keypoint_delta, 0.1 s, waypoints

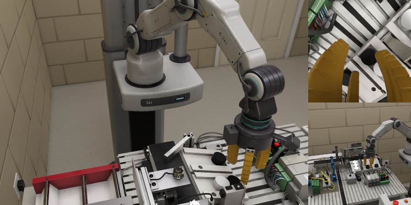R 223 562 511, 2 100 -3, -31 -3 -95, 55. Camera 652, 0 57 82, 100 0 0

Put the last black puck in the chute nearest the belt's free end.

R497503494499500495502500504
